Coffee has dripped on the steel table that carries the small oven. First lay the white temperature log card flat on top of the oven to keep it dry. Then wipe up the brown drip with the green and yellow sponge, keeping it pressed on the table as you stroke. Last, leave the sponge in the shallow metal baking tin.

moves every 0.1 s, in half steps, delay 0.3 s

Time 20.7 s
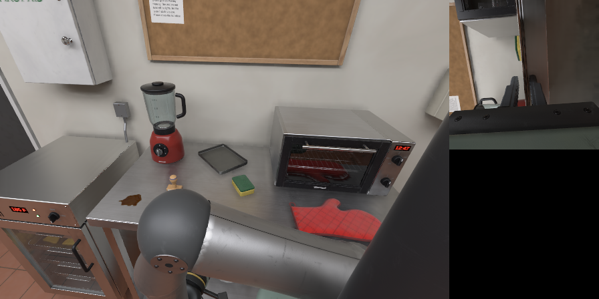C530 R496643357537500593500600500003e487554295

R500456500
R501430504500502500500
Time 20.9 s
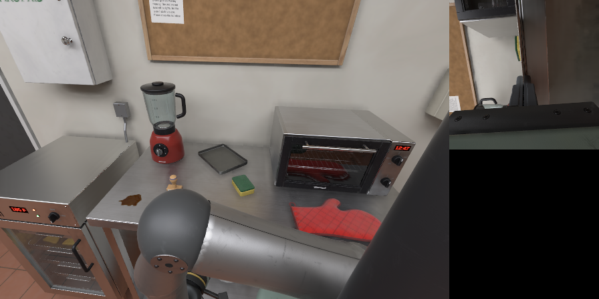C530 R496643357537500593500600500000e487554295

R504412507500504500500
R509404518500508500500
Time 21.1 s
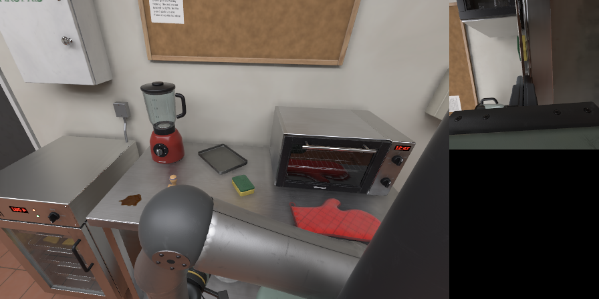C530 R496640358537500593500600500000e488552295

R515404531500512500500
R520410544500516500500
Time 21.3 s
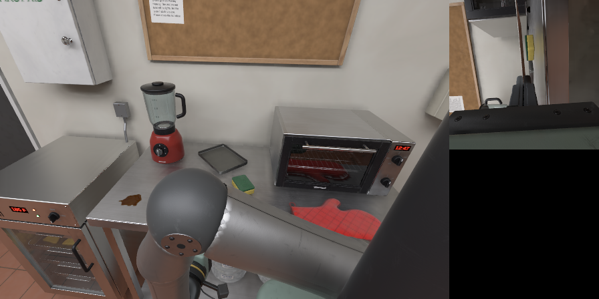C530 R496631358538500593500600500000e491545295

R525416553502520499500
R527422561502522499500
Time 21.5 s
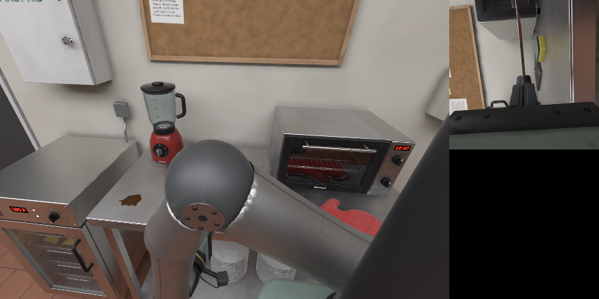C530 R498620361541500591500600500000e497536296

R530426564500524500500
R530428566500524500500
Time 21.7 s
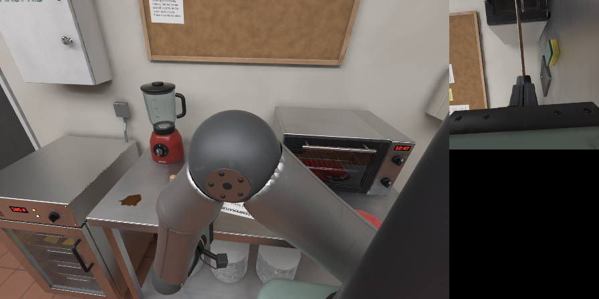C530 R500610366547500588500600500000e504529298

R530430566502524499500
R530432566502526499500
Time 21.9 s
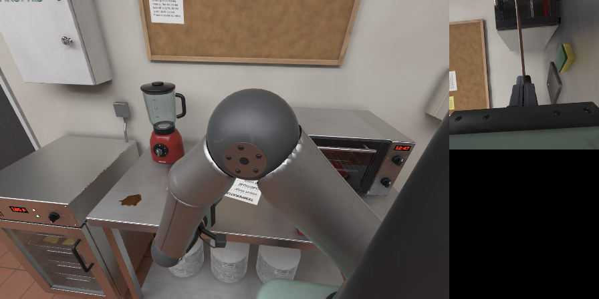C530 R503602373555500584500600500000e509524302

R533432568500526500500
R540438570500524500500
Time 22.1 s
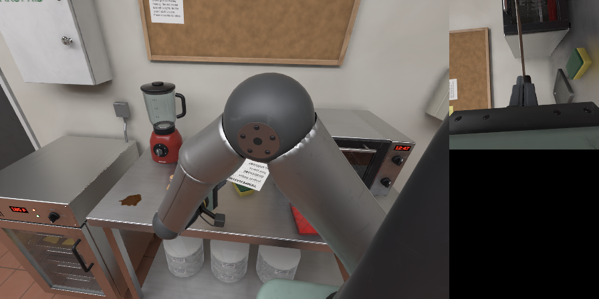C530 R507594380563500578500600500000e513521305

R544446571502524499500
R549454574502526499500
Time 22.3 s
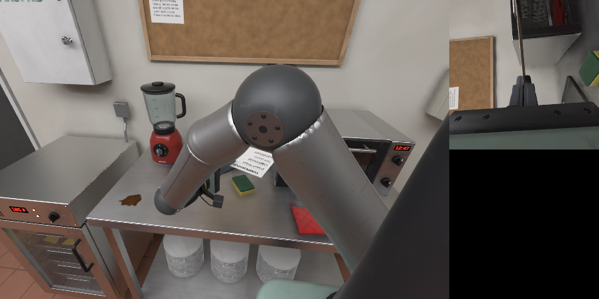C530 R510586388571500571500600500000e516519309

R554464577500526500500
R558474577499526498500
